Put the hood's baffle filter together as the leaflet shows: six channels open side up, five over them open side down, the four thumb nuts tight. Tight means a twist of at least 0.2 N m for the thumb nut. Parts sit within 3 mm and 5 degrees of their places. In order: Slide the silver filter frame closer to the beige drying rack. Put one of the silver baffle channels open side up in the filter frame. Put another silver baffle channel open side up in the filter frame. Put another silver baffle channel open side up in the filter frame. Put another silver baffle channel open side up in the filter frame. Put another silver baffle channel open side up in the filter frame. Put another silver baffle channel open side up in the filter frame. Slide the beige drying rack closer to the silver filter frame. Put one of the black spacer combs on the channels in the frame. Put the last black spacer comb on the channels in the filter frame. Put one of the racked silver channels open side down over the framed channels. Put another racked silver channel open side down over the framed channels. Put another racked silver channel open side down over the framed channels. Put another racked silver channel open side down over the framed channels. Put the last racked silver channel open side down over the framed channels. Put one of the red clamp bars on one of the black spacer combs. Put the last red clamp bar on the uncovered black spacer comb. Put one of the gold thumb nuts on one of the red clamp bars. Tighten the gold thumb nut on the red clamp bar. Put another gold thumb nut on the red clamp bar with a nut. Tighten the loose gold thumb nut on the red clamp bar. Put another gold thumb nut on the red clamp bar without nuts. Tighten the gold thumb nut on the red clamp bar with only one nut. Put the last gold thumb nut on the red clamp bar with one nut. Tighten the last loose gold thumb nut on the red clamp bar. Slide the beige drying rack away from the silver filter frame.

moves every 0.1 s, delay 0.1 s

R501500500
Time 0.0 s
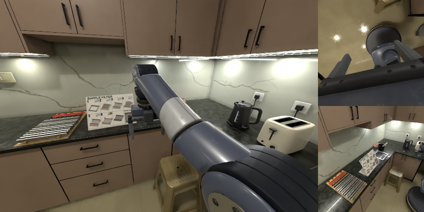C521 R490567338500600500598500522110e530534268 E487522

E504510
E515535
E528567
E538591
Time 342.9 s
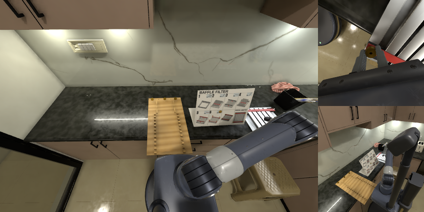C551 R687684324500600500569500572025e619585295 E500552

R499502499500552500500
R499502500500554500500
R499502500500555500500
R499502500500555500500
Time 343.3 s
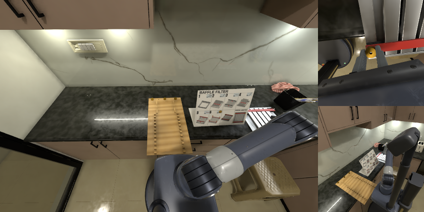C551 R688684324500600500598500520024e619585295 E500552

R499502500500555500500
R499502500500554500500
R499502500500554500500
R499502500500554500500
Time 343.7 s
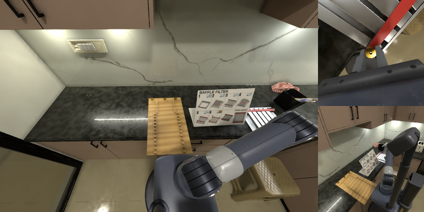C551 R688684324500600500575500434024e619585295 E500552

R499502500500554500500
R500502500500553500500
R500502500500554500500
R500501500500554500500
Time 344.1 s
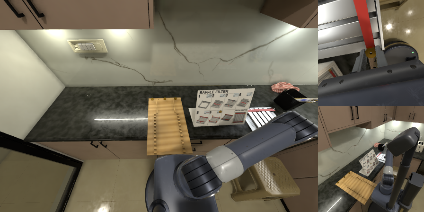C551 R688684324500600500503500400024e619585295 E500552

R500501500500555500500
R500501500500554500500
R500501500500554500500
R500501500500554500500
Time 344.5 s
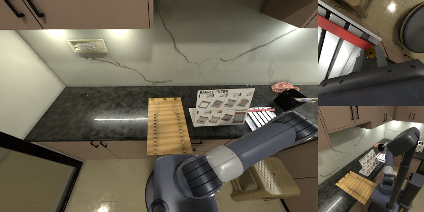C551 R687684324500600500430500429024e619585295 E500552

R500501500500555500500
R499501500500554500500
R499501499500553500500
R499501499500554500500
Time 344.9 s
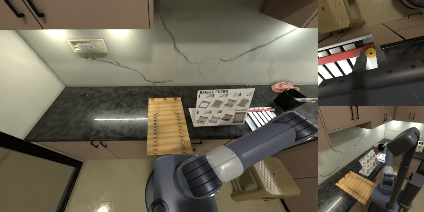C551 R688684324500600500400500492024e619585295 E500552

R499501499500554500500
R499501499500551500500
R499501499500531500500
R499501499500511500500
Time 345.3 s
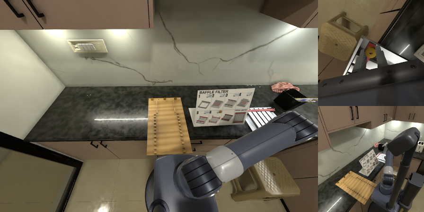C551 R687684324500600500425500566024e619585295 E500552

hold
hold
R499501499500501500514
R499501499500501500509
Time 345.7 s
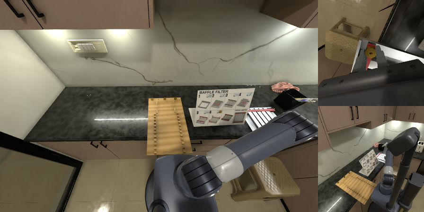C551 R688684324500600500439500579024e619585295 E500552

R499501500500500500500
hold
R499499500500496500500
R499499499500477500500
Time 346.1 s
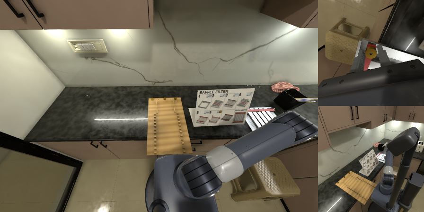C551 R687685324500600500438500579033e619585295 E500552

R499499499500457500500
R499499500500448500500
R499499500500446500500
R499499500500446500500
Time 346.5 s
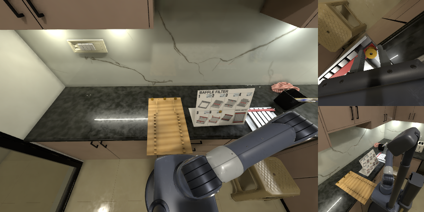C551 R687685324500600500404500527033e619585295 E500552

R499499500501446500500
R499499500501446500500
R499499499500446499500
R499499500500446499500
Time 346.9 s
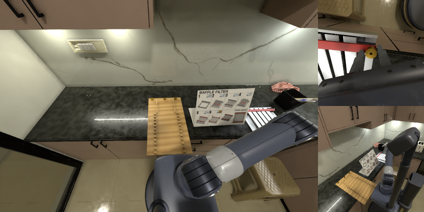C551 R687685324500600500415500447033e619585295 E500552

R499499500500446500500
R499499500500446500500
R499499499500447500500
R499499499500446500500
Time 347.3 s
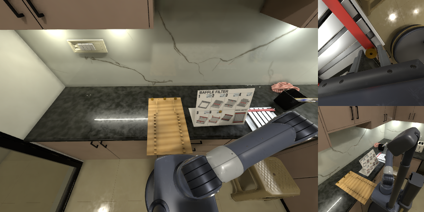C551 R687685324500600500471500404033e619585295 E500552

R499499499500446500500
R499499500500446500500
R500499500500445500500
R499500500500445499500
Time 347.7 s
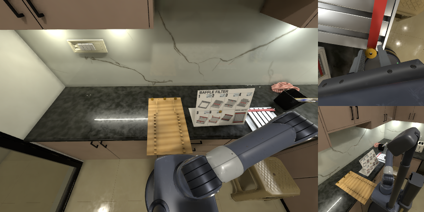C551 R687684324500600500558500419033e619585295 E500552

R499500499500446499500
R499499500500446500500
R499499500500446500500
R499499499500446500500
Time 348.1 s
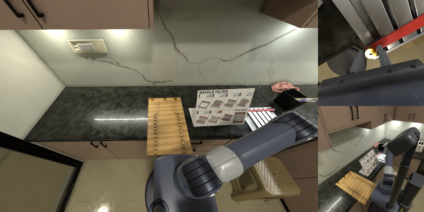C551 R688685324500600500599500487033e619585295 E500552

R499499499500445500500
R499499500500446499500
R499499500500446499500
R499498500500446500500
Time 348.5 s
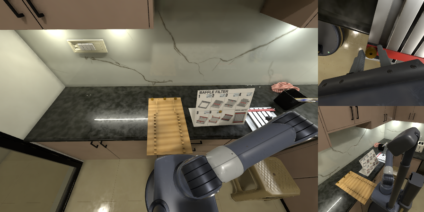C551 R687685324500600500576500565033e619585295 E500552

R499499500500446500500
R499500500500446500500
R499499500500450500500
R499499500500470500500
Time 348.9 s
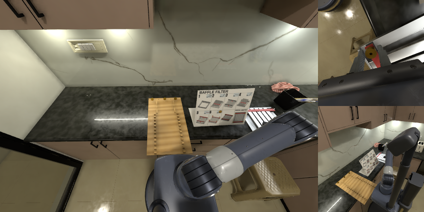C551 R687685324500600500514500599033e619586295 E500552

R499498500500493499467
R499498500500521499500
R499499500500543500500
R499499500501552500500
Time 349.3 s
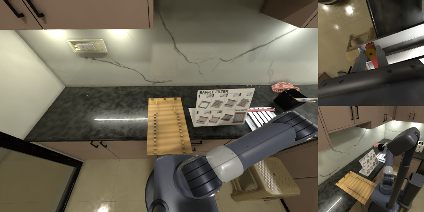C551 R687684324500600500511500599026e619585295 E500552

R499498500501554500500
R499498500500554500500
R499498500500554500500
R499498499500554500500
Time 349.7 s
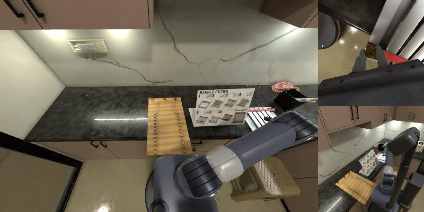C551 R687684324500600500580500560026e619585295 E500552

R499498499500554500500
R499498499500555500500
R499498500500555500500
R499498500500554500500
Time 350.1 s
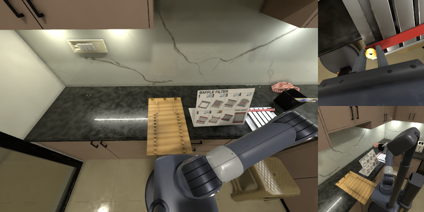C551 R687684324500600500598500482026e619585295 E500552

R499498500500554500500
R499498499500554500500
R499498499500554500500
R499498499500554500500
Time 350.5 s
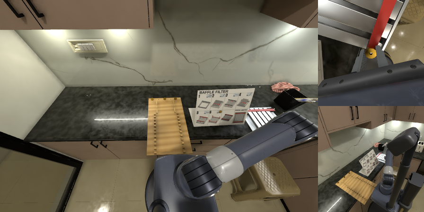C551 R687685324500600500554500416026e619585295 E500552

R499498499500554500500
R499498499500554500500
R499498499500555500500
R499498499500554500500
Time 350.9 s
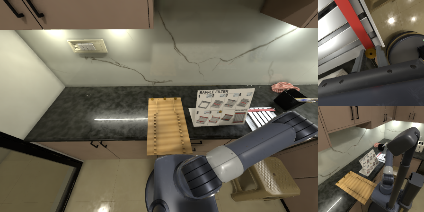C551 R687685324500600500475500403026e619585295 E500552

R499498500500553500500
R499498500500555500500
R499498500500554500500
R499498499500554500500
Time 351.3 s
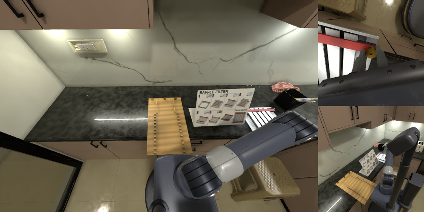C551 R687685324500600500412500453026e619585295 E500552

R499498499500554500500
R499498499500554500500
R499498499500554500500
R499498500500554500500
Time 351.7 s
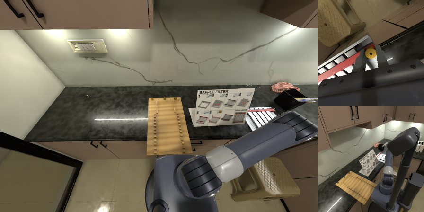C551 R687685324500600500405500532026e619585295 E500552

R499498500500551500500
R499498500500532500500
hold
hold
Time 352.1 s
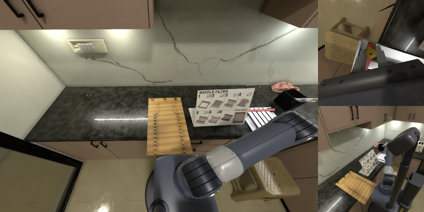C551 R687685324500600500439500579026e619585295 E500552

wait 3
R499497500
hold
hold
R499497500500500500515
R499497500500500500507
hold
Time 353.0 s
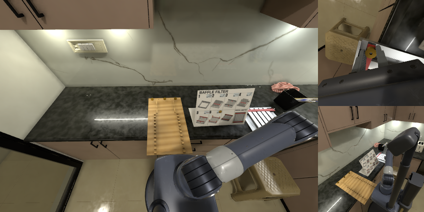C551 R687684324500600500439500579031e619585295 E500552

hold
R499500499500488500500
R499500499500466500500
R499499500500451500500
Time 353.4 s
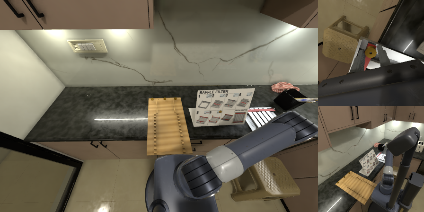C551 R687684324500600500434500575033e619585295 E500552

R499499500500446500500
R499499500500446500500
R499499499500445500500
R499499500500446500500
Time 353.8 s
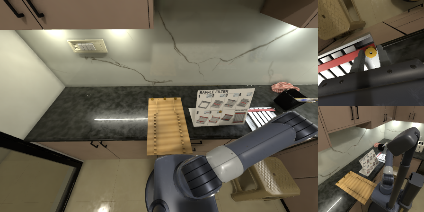C551 R687684324500600500400500496033e619585295 E500552

R499499500500447500500
R499499500501446500500
R499499499501446500500
R500499499500446500500
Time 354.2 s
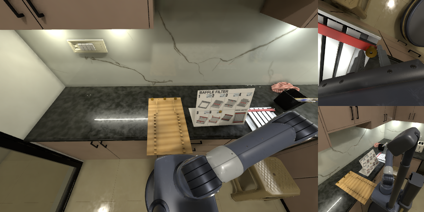C551 R687684324500600500434500425033e619585295 E500552

R499499500500445500500
R499499500500446500500
R499499500500446499500
R499499500500446499500
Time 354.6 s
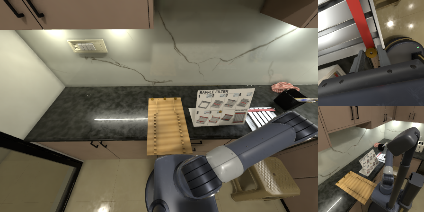C551 R687684324500600500511500401033e619585295 E500552

R499499500500446500500
R499499499500447500500
R499500499500446500500
R499499499500445500500
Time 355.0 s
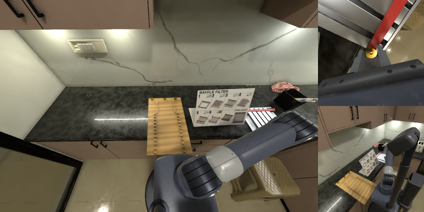C551 R687684324500600500574500432033e619585295 E500552

R499499500500447500500
R499499500500446500500
R499499500500445499500
R499499499500446499500
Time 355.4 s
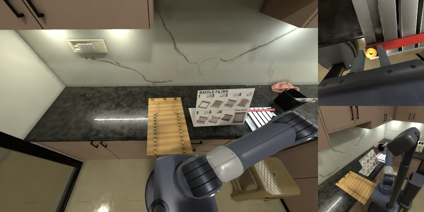C551 R687684324500600500598500518033e619585295 E500552

R499498500500445500500
R499499500500446500500
R499499500500447500500
R499499500500447500500
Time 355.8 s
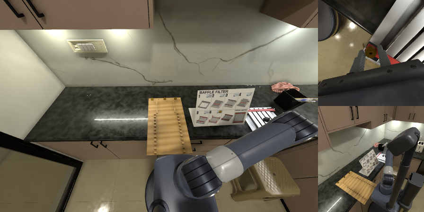C551 R687684324500600500553500585033e619585295 E500552

R499499500500446500500
R499499499500457500500
R499499499500479499500
R500499500501508499467
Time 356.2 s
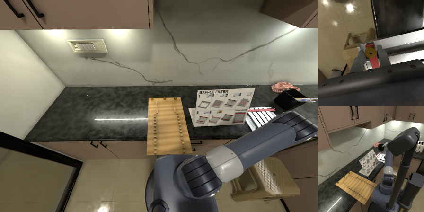C551 R687684324500600500491500600033e619585295 E500552

R499499500501534500500
R499500499500549501500
R499500500500554500500
R499500500500554500500
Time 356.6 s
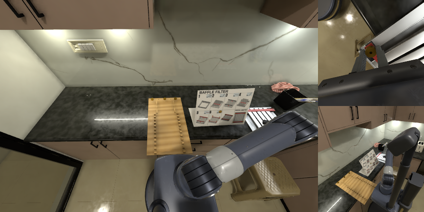C551 R688684324500600500530500595026e619585295 E500552

R499500500500554500500
R499500500500555500500
R499500500500554500500
R499500500500555500500
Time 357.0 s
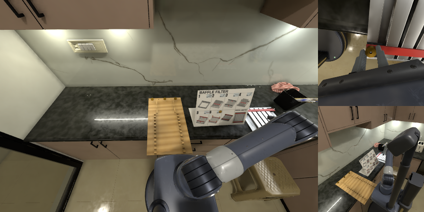C551 R688684324500600500594500533026e619585295 E500552

R500500500500555500500
R500500500500554500500
R500499501500554500500
R500499501500554500500
